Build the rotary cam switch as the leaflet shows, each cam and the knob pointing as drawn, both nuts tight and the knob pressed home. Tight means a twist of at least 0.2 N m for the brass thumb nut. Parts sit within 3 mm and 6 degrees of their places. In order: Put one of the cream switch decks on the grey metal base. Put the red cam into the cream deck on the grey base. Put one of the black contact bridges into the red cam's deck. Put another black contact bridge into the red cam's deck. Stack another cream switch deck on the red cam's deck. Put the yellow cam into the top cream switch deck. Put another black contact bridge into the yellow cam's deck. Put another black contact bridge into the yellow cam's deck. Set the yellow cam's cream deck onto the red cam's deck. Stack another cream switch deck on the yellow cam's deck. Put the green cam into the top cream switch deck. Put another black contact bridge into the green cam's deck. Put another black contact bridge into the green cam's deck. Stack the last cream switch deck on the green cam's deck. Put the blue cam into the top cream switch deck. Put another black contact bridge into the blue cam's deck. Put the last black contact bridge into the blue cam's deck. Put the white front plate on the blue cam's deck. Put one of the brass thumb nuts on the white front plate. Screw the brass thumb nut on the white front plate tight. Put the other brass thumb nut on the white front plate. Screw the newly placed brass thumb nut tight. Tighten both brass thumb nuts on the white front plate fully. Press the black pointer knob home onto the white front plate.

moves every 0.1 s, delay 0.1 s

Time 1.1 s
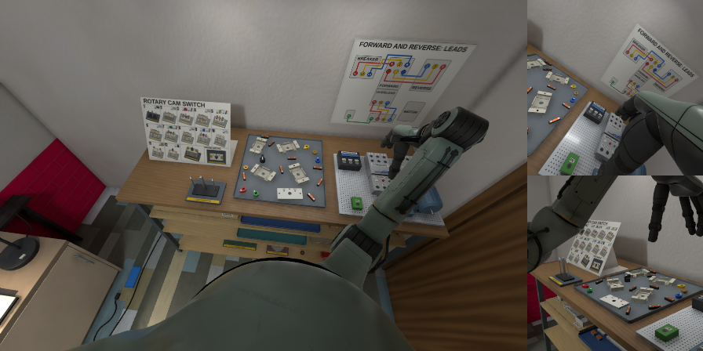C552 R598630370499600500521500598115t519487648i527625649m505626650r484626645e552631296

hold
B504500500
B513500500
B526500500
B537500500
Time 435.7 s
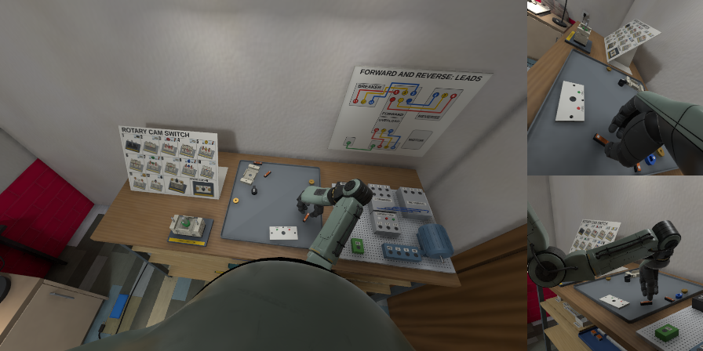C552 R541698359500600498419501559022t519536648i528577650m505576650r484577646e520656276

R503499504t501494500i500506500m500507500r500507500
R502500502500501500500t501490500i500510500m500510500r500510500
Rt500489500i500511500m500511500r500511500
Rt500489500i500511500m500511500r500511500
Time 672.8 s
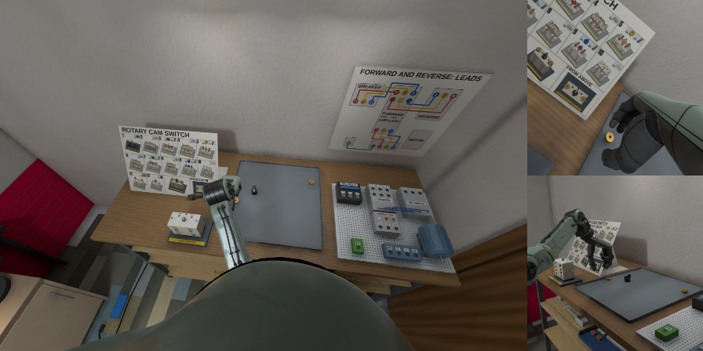C552 R461691370499600499510501600040t519526649i531585650m508586650r486548580e490662264

R506514510t500504500i500497500
R502513506t500504500
R501512504i500498500m500498500r500500499
R501510503t501508498i499495499m500496499r500500497
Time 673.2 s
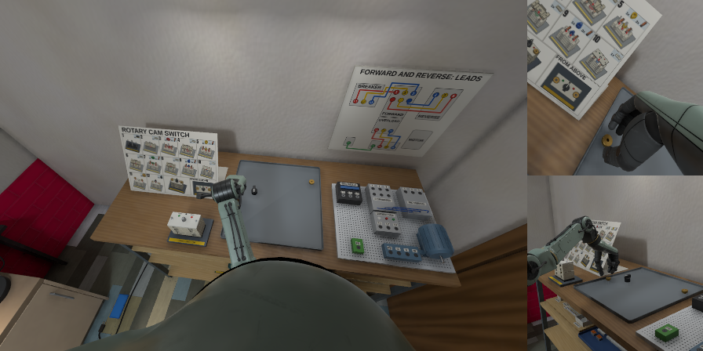C552 R464698375499600499510501600032t519530649i531580650m508581650r486548580e491662265

R500506502t500499500i500500501m500501500r500500501
Rt500499500i500502500m500501500r500500501
Rt499497501m500502501
hold
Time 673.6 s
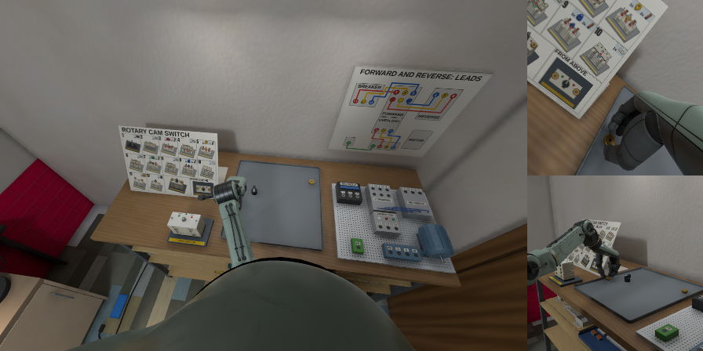C552 R464700376499600500510501600028t520532648i530579650m508580649r486548580e491662265

hold
R500502500
R501503500
R501505500
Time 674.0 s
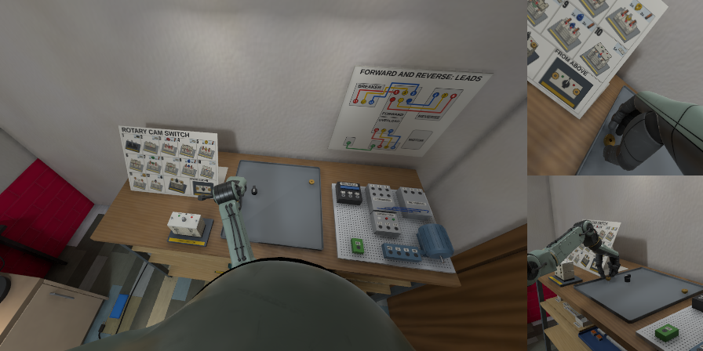C552 R464701376499600500510500600030t519532649i531581650m508581650r486548580e491662265

R500506500
R500506500
R500505500
R500504500
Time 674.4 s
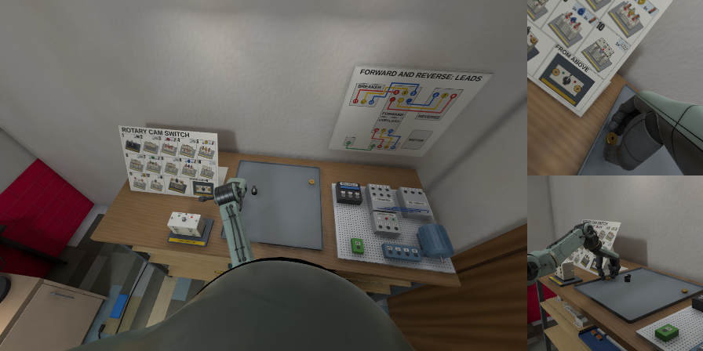C552 R464703376499600500510501600030t519532649i531581650m508581650r486548580e491662265

hold
R500501499
Rt500502500i500499500m500498500
R500500500i500501500m500499500
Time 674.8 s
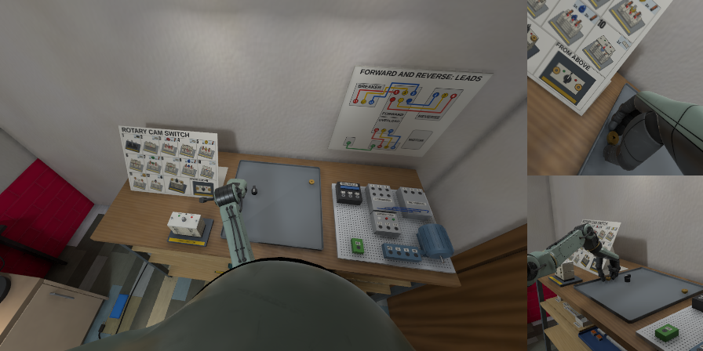C552 R464704376499600500510500599029t519532649i531580650m508580650r486548580e491662264

Rt501506499i500498500m500497499r500500499
Rt501511497i500495499m500495498r500500496
Rt501515496i499493498m500493497
Rt501512497i499494499r500500496
R500500500t500506499i500497500m500496499r500500497
